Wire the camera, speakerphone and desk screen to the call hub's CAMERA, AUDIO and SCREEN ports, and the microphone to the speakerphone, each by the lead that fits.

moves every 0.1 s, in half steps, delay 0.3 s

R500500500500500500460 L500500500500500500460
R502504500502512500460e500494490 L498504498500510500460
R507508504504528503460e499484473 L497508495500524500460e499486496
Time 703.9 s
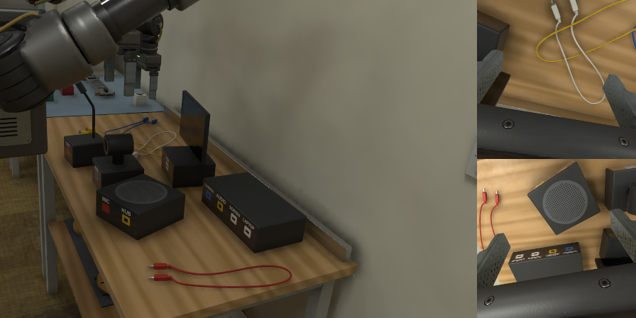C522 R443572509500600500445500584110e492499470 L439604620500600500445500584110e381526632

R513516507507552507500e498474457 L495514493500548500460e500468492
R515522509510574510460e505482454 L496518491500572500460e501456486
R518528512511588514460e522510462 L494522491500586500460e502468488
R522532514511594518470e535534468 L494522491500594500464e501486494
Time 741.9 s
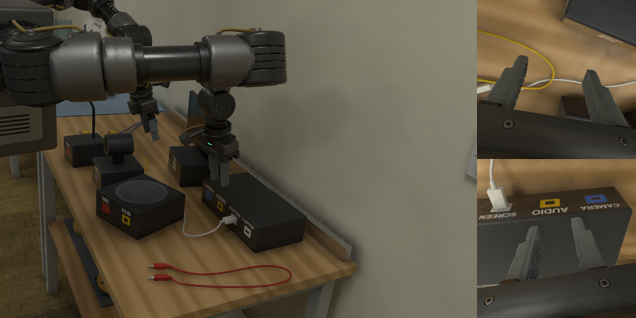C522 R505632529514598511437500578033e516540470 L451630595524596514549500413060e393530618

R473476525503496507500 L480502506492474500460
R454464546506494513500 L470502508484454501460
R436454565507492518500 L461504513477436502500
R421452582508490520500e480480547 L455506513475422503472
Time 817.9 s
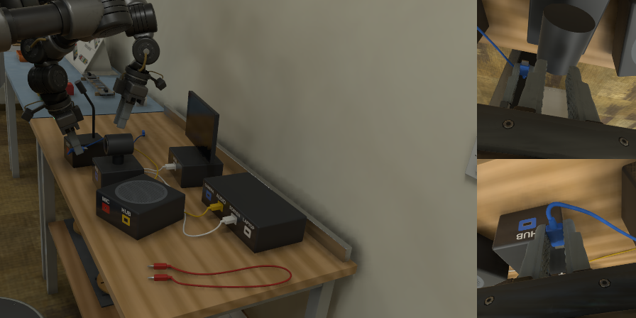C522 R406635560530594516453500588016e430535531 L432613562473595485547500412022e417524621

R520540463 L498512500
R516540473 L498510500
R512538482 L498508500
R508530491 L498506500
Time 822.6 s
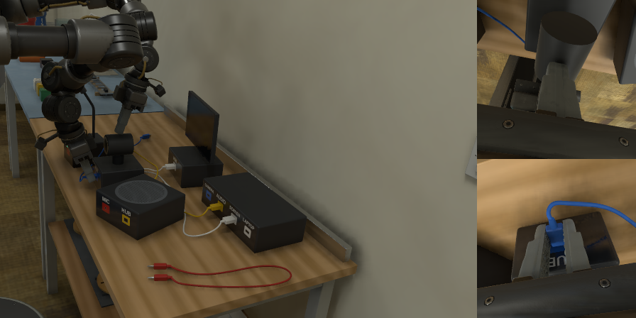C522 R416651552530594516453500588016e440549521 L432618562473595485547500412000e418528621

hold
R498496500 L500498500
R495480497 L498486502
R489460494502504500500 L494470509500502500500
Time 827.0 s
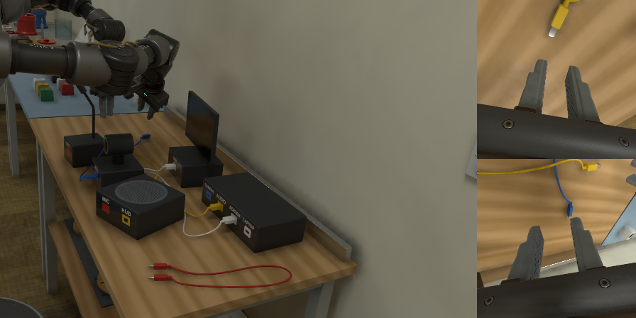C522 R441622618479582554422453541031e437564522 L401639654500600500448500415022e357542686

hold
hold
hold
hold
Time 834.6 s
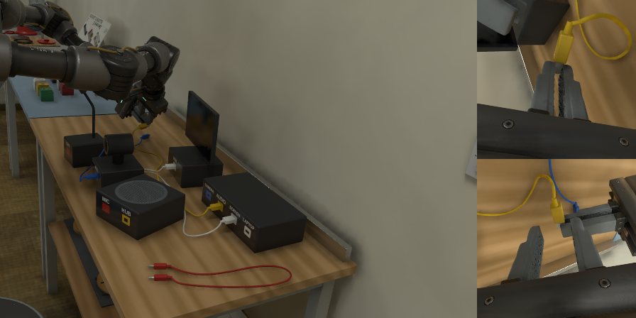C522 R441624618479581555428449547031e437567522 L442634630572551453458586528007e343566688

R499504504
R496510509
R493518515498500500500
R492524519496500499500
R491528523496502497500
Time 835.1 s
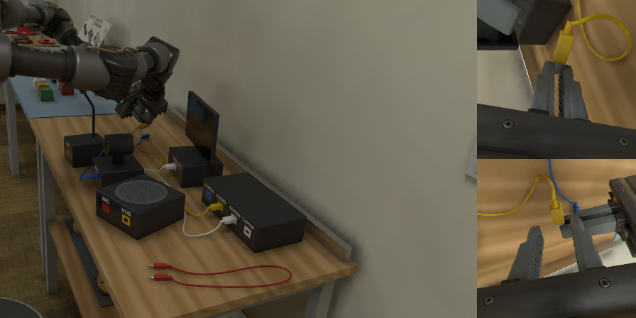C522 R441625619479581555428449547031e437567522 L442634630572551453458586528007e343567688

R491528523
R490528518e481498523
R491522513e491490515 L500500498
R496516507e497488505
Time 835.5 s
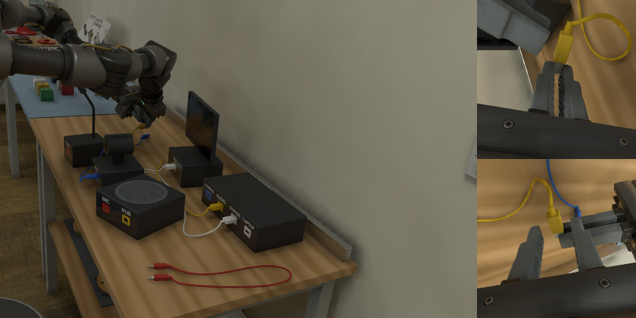C522 R439630623480582553427451548031e432567528 L442634630572551453458586528007e343567688

R497510504e502492502
Re504494501
hold
hold
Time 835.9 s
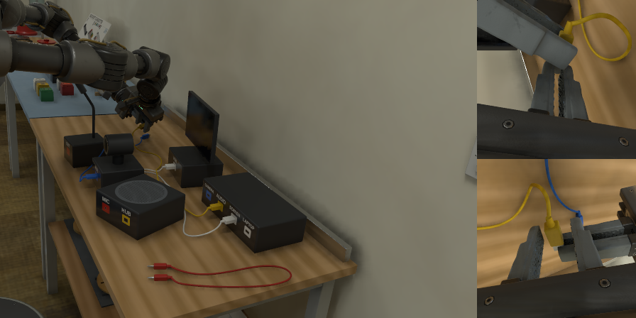C522 R438635625480582553427451549031e429566532 L442634630572551453458586528007e344566688

hold
R500500500500500500469
hold
hold
hold
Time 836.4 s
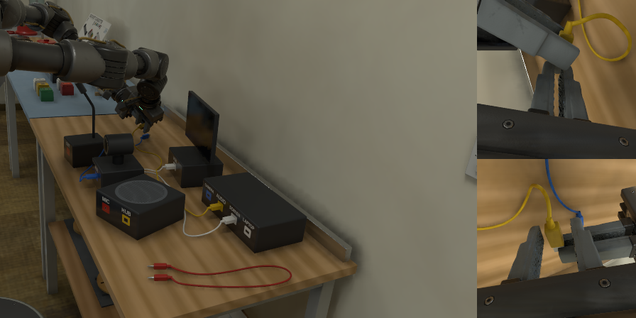C522 R437635626480582553427451549031e430565532 L442634630572551453458586528007e344566688

hold
hold
hold
hold
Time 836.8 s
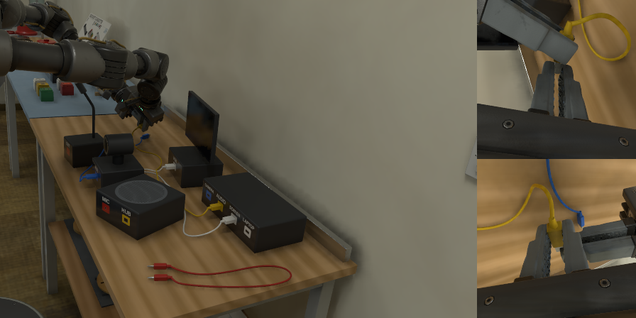C522 R438635625480583553428451549014e430565532 L442634630572551453458586528007e344566688

L500500498500500500515
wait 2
R498500500
hold
L500500500
hold
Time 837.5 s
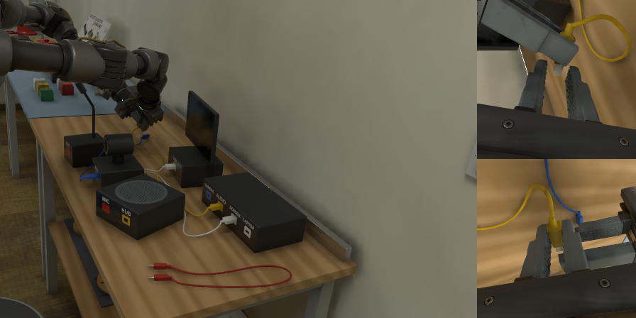C522 R437635626480582553427451549014e429565532 L442634630573550453458586528022e344566688

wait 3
R502498488 L493490503
R506496469498500498500 L482472511
R510492437497500493500 L480454496506502501500
R515486405494502491500 L492442460514506501500
R524484380494502491500 L512452421522510500500e547480497
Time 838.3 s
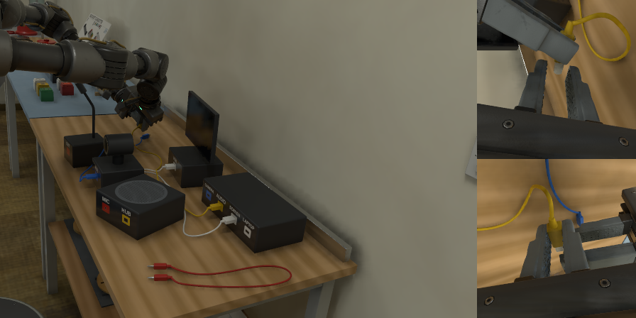C522 R437635625480583553427451549014e430565531 L442633630572550453458586528022e343566688

R535484372494502491500e561488386 L527478395528514502500e595492484
R544486370492502490500 L541498386535518501500e631496469
R548488371490502490500 L546504383538520501500
R546494372492502490500 L547506387540522502500
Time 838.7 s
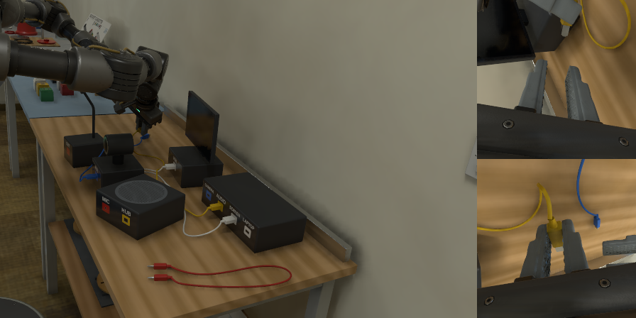C522 R440632607487585550425458551014e443566512 L440623623571555455459583537022e344561689

R544496370492502490500 L548506389540526502500
R538502369492502490500 L547508395540528504500e651456397
R535508366492502490500 L545508399542528506500e646446382
R525508364490502488500 L542508400542530506500e630448369
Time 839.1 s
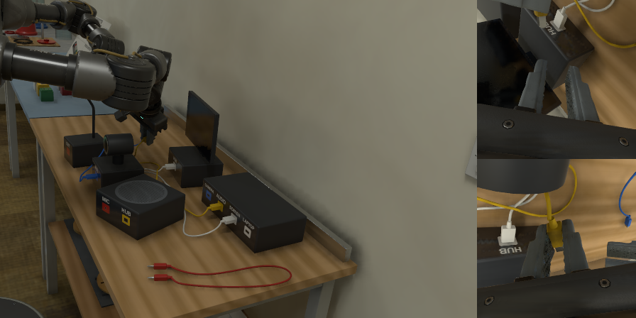C522 R450630580494589546423467555014e452563488 L449623599564566462466570563022e374560679

R510500365490502488500 L539508396539532508500e614454357
R493492368492502490500 L535504393537532509500e595456350
R479492367492502490500 L534502390535532509500e575460346
R473496366490502490500e473482391 L536500391533532509500e558466342
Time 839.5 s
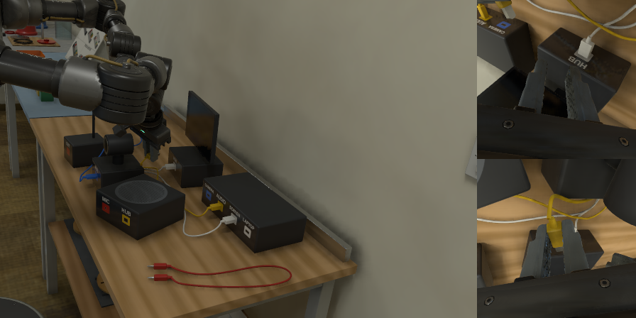C522 R457631552502591541422476558014e454562464 L459626578555578470480546586022e403551655

R471500360490502490500e463482387 L536500391533534511500e544474339
R476508363492502490500e453490385 L537504393528532512500e531484341
R483518368492502490500 L544508390524530511500e518506338
R494526387491500492500 L543512396521526508500e504524348
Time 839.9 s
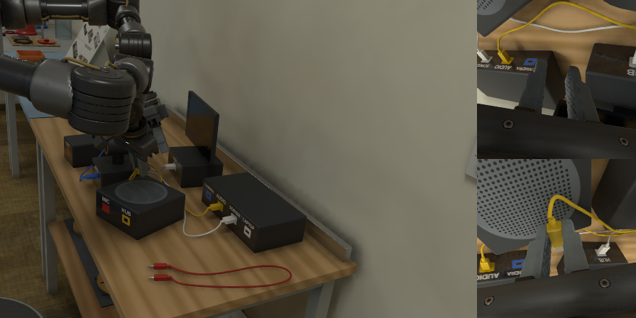C522 R454630524511593535421486560014e450559440 L467626555543588480500522598022e420543623

R505532405493500493500 L535520405515520507500
R509530433495502493500 L526526430509514504500
R509520457495502495500 L516530460
R504510478 L508526489502502498500
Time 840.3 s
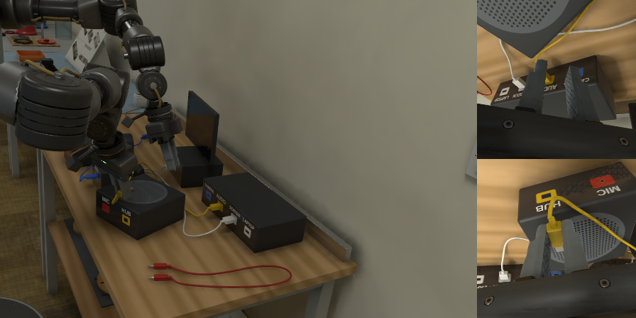C522 R450633497518594530421495561014e439558417 L475628532532594489521504598022e424543590

R502504492 L502516500
L502504502
hold
hold
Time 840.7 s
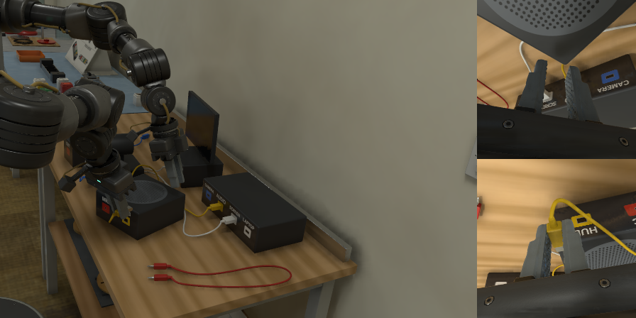C522 R452638486521594527421500562014e432561408 L479634522530595492527500596022e422549573

hold
hold
hold
hold
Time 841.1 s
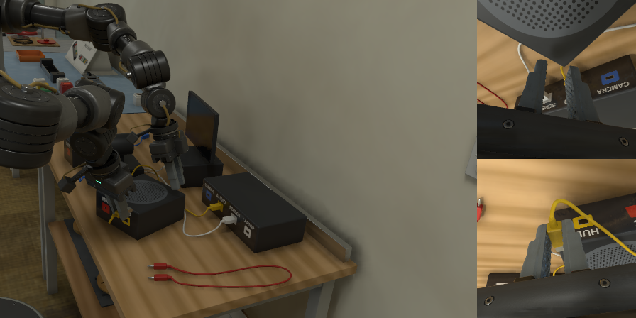C522 R452638485521594527422500562014e432561408 L479634522530595492527499596022e422549572

R497504504 L500506500500500500478
R492508509 L500510502
R485516515 L500514502
R478524518 L502512502
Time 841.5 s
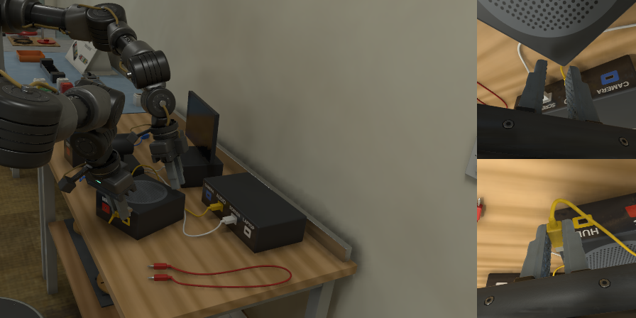C522 R452638486521594527422500562014e432561408 L479634522530595492527499596022e422549572

R474530519 L500512500
R478532518 L500510500
R485532513 L500510500
R492528509 L502508502
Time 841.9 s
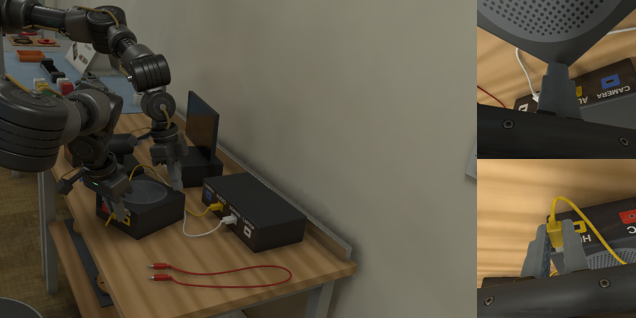C522 R449641488521594527421500562014e433563410 L480637522530595492527499596000e422551572

R497522505 L500506502
R500516502 L498506502
R503508505 L498506502
R506504509
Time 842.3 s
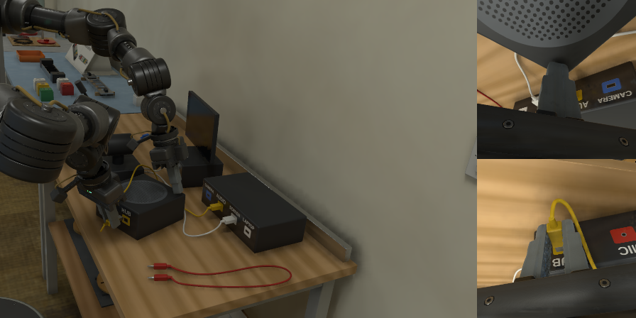C522 R446648491521594527422500562014e434569413 L480639522530595492527499596000e422553572

R508502510
R509502508 L498508502
R509500508
R507500507
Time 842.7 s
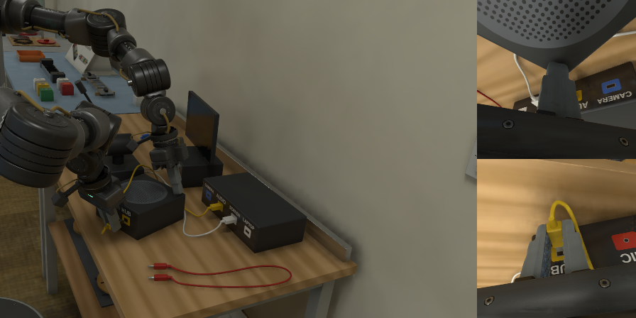C522 R446650492521594527421500562014e435570414 L480639522531595492527499596000e422553572

R505500507
R503502505
R504504503
R504504503
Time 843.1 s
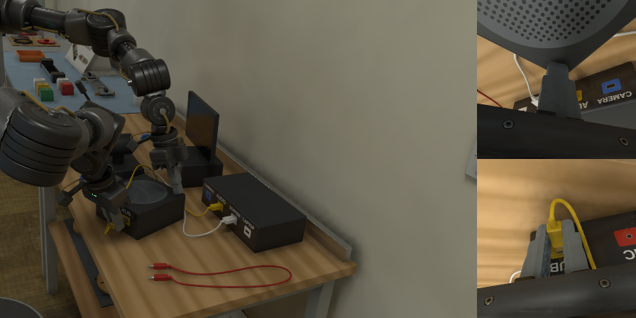C522 R448651494521594527421500562014e436571416 L480639522531595492527499596000e422553572

R505502505
R507502507
R507500505
hold
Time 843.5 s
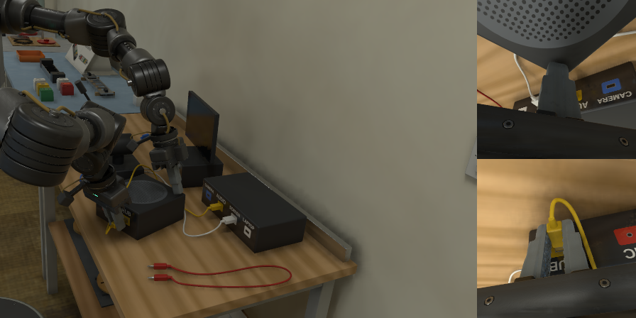C522 R448651494521594527421500562014e436571416 L480639522531595492527499596000e422553572

hold
R507502507 L498510500
R512502513 L498512500
R513500515
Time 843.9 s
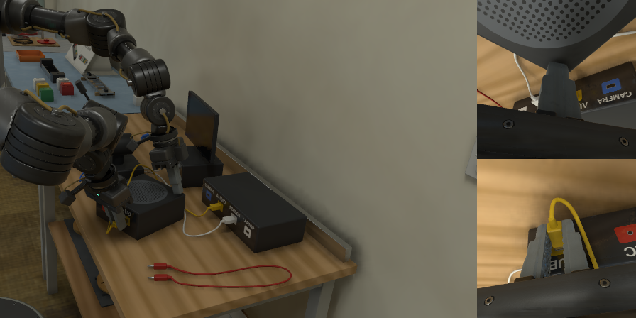C522 R448651495521594527421500562014e437571417 L480639522531595492527499596000e422553572

R515500517
L498514500
hold
R509500508
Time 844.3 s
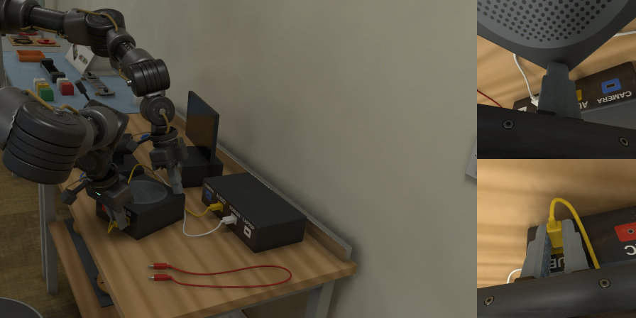C522 R449651496521594526421500562014e437571418 L480639522531595492527499596000e422553572

R505500505
R504500503
hold
R502500502
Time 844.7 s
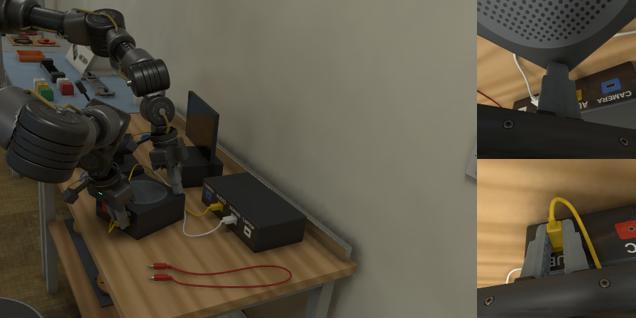C522 R449651496520594526421500562014e438571419 L480639522531595492527499596000e422553572

hold
hold
R504500503500500500515
R504500503500500500514
hold
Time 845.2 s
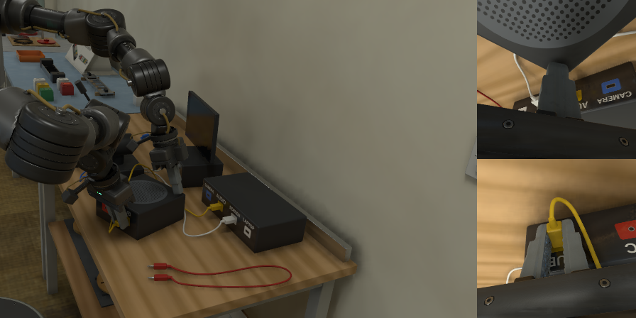C522 R449651496521594526422500562014e438571418 L480639522531595492527499596000e422553572

hold
R498494498 L498506502
R497480495e501480494 L498496502
R491460492e502466490 L498478502
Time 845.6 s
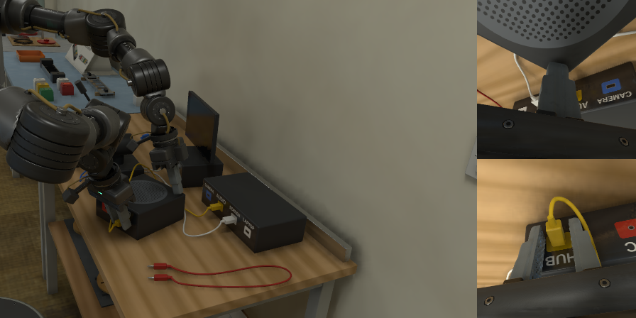C522 R450650497521594526422500562028e438571419 L480639522531595492527499596000e422553572

R484444489e502458488 L500456502
R482444486 L498454500
R488458487 L498468500
R496476491 L500484500
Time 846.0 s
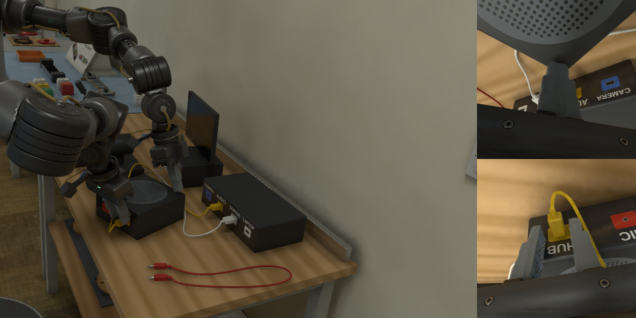C522 R449645495521594526422500562028e438567418 L480636522530595492527499596000e422551573

hold
R500498500
hold
hold
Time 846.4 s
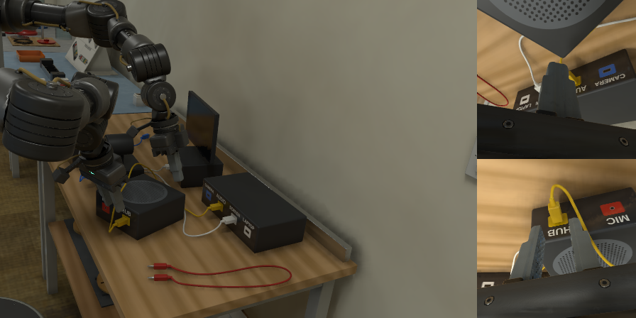C522 R446637493521594526422500562028e437561415 L479630522530595492527499596000e422547574

B500500496
B500500482
B500500464
R499500496 L499500496 B500500448
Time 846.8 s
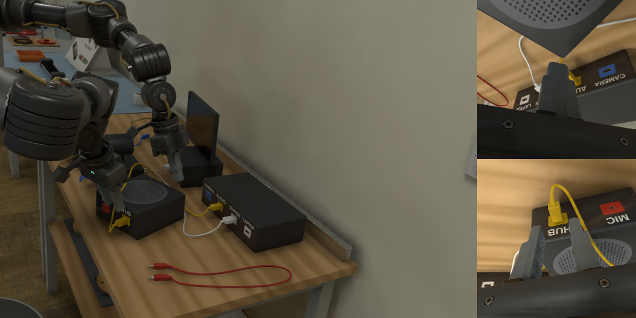C522 R446637493521594526422500562028e438561415 L479630522530595492527499596000e422547573

R497500493 B500500441
L499500496 B500500437
B500500443
B500500455
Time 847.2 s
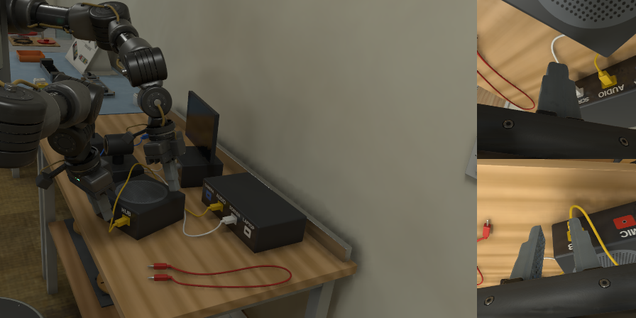C522 R442637479524594523429500571028e427561406 L478630505529595488538500592000e426547565

B500500472
R501500504 L501498504 B500500488
R503500505 L503500507
hold
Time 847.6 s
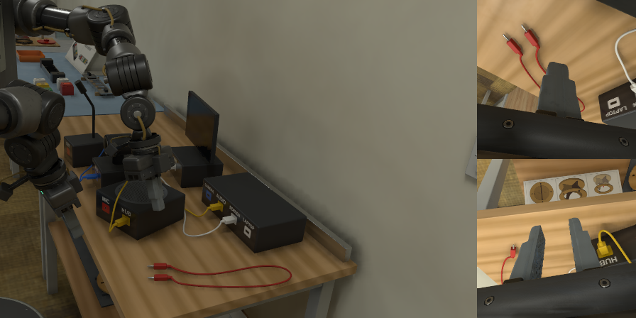C522 R432637462527594520441500581028e405561391 L472630481527595485552499585000e430547547

L500500502
R498500500
hold
hold
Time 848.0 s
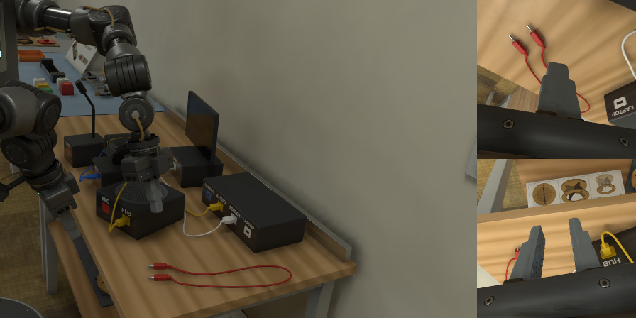C522 R432637462527594519442500581028e402561389 L472631481527595484553499585000e431547546

hold
R506492520504500503505 L495500524502504500518
R512484541509500506500 L488500549502508500500
R522474574518498512500 L481500584504512499500
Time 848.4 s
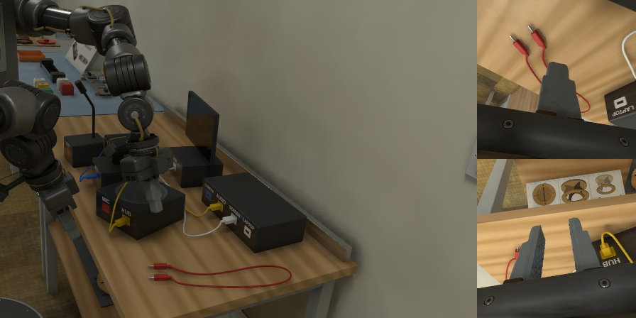C522 R432637461527594519442500581028e402561390 L472630481527595484553499585000e431547546

R527468599524498515500 L478500610506518499500
R528462614527498518500 L477498626508524502500e535472621
R524460617527496518500 L480496633510528502500e525470619
R525466621529496520500 L478498632512530502500e517474620
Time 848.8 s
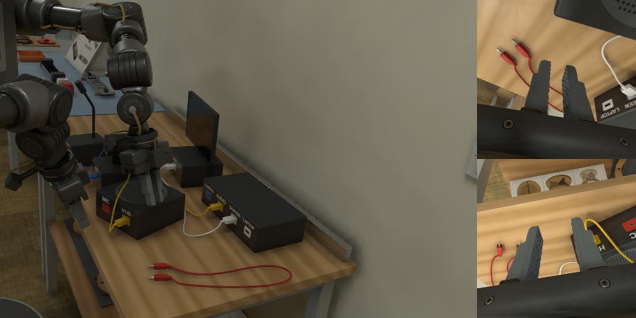C522 R435633472522593528442489580033e406560393 L469630493526595485559497581018e436545557

R526474625529498520500 L479500626512534502500e508478614
R532488629529498520500 L481502627512536502500e501480610
R534498625529496520500 L483502627512536502500e495482609
R536500625528496522500 L481502627512538502500e488482610
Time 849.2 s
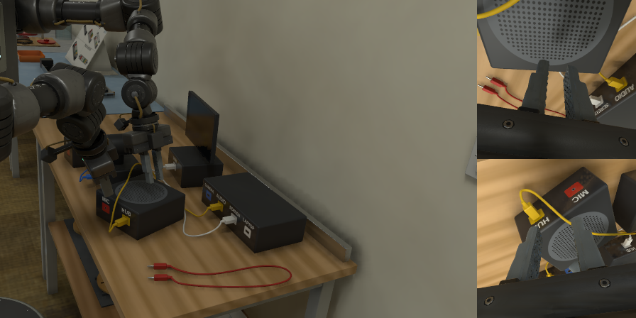C522 R441626497508588547443465575033e417560405 L464630520523596486574492567018e442540582

R537500623528496522500 L478504624512540502500
R534504625526496522500 L476502624512540502500
R533506623526496522500 L478498622512540502500
R532508618526496522500 L479500624511540504500e460484598
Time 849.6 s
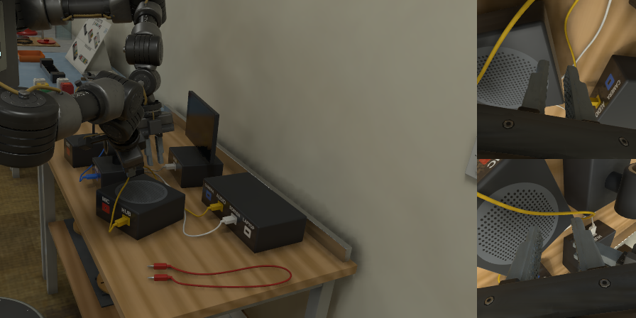C522 R448625524493577563449443564033e426567422 L461630546519598488589488544018e441536606

R531512612525496519500e516528607 L481498625511540504500
R526512597521498516500e509516600 L479498624511542504500
R521508578516498513500e503508588 L477498626509542504500
R514508552510498510500 L475502628507540504500
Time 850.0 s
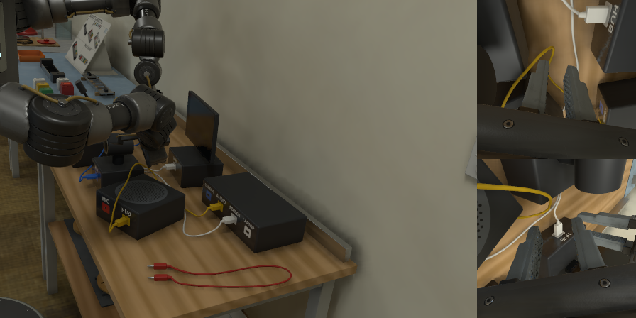C522 R455626550479561576458424549033e432575443 L456631573514599491598487515018e434533628

R508504530507500505500 L477502628507540504500e428522596
R506502513 L478502622507540504500e430524584
L474504619509538506500
L476502620507536504500
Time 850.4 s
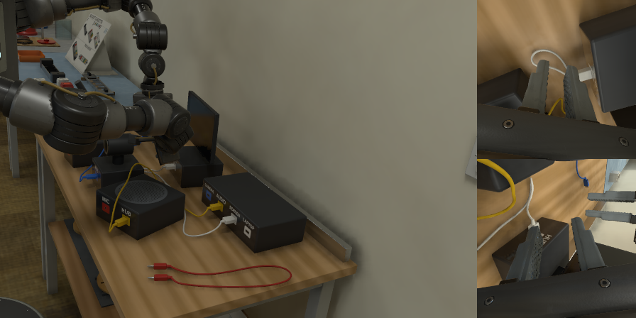C522 R459627565472551582464416540033e433577463 L452630600509599494598490484018e422532649

L475504626507536505500e424524564
L477506626505534505500
L478510624505532503500
L476512624504530503500
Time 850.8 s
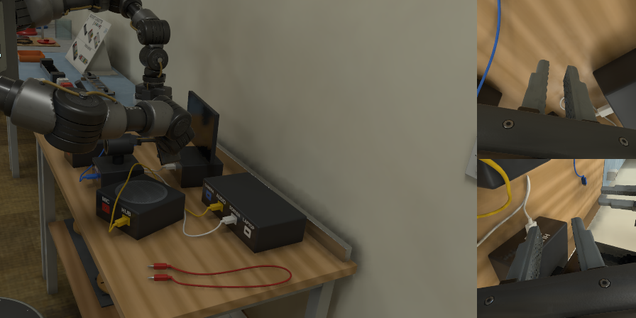C522 R460628565472550582465415539033e433577465 L447631625505600497590494457018e407536666

L477512618504524503500
L481516604504518503500
L486520579504514503500
L493524546
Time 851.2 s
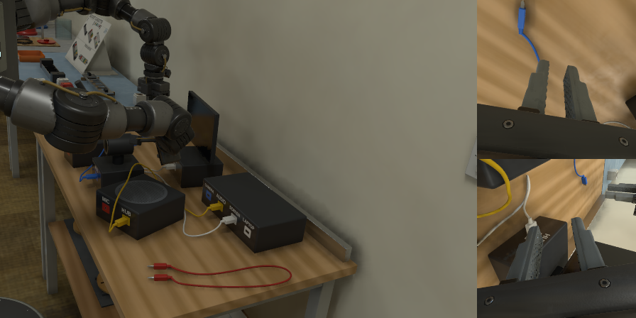C522 R460628566473550582465415540033e433577465 L442633652501600498579498438018e392541676

L500522518
L501514504
hold
hold
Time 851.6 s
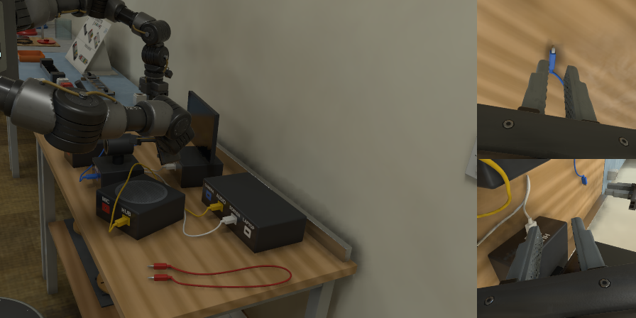C522 R460628566473550582465415540033e433577465 L439638666500600499573500432018e385544680

hold
L500506500
L500516502500498500500
L497530504500492500500
L497542505500486500500e504524501
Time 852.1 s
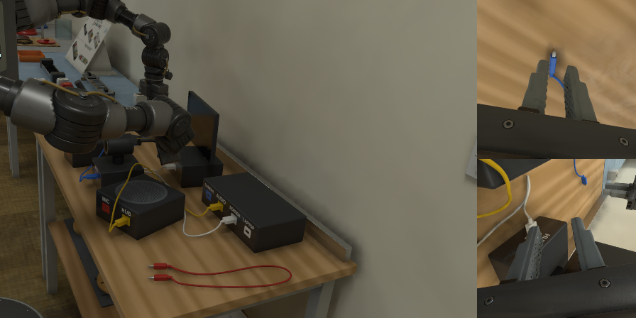C522 R460627566473550582465415540033e433577465 L439639667500600500573500432018e386545679

L497550504500484500500
L499552504500486498500
L500546502
L500538500
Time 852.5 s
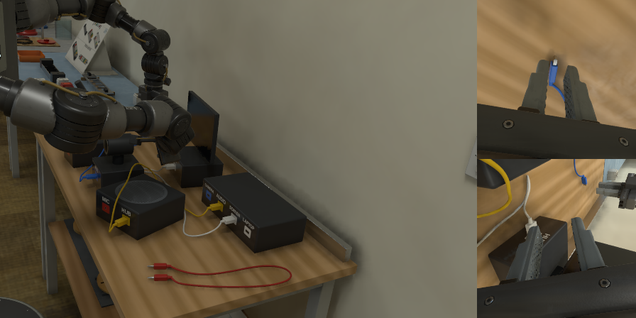C522 R460627565473550582465415540033e433577465 L439646667500600500578500437018e387547679

L500526500500500500500
L500516500
L500508500
hold
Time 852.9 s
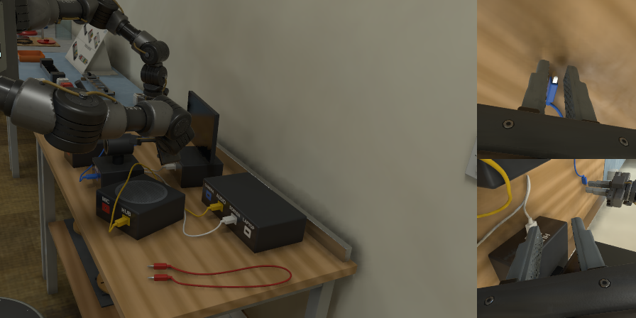C522 R460628566473550582465415540033e433577465 L439656668500600500581500441018e389552678

hold
hold
L498498498500500500482
L497500495
hold
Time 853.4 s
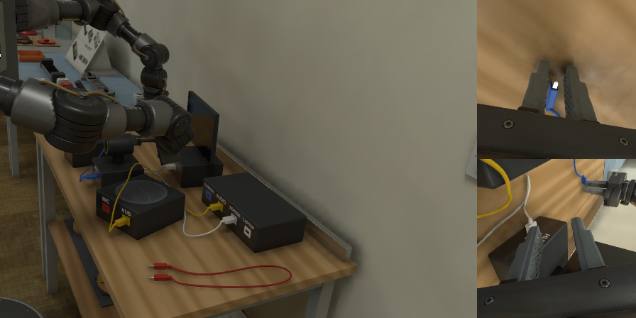C522 R460627566473550582465415540033e433577465 L439657668500600500581500441018e390553678

hold
hold
hold
hold
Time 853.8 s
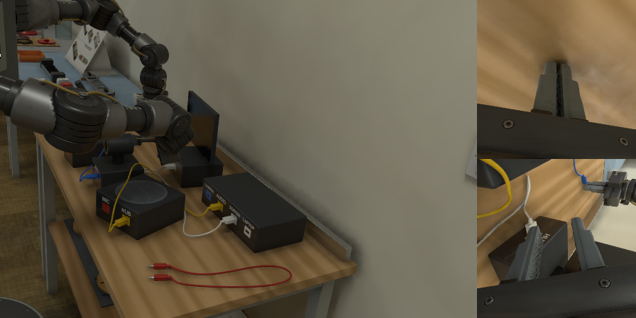C522 R460628566473550582465415540033e433577465 L439657667500600500581500441003e389553678

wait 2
R499498504500498500500 L500480498
R501496506 L502460488
R501496504500498500500 L512450451495502495500
L521452412491504492500
L531458386488506487500
L535466374485508485500
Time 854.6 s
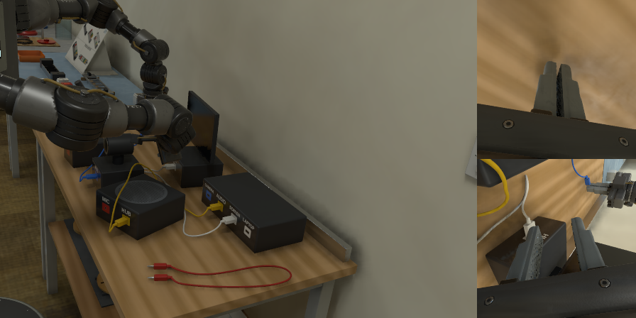C522 R460627566472550582464415539033e433577466 L439652666501600499581499441003e388551679

L533474376481510484500
L532476378479510482500
L534478378480510480500e525498487
L535478376480510478500e532500482
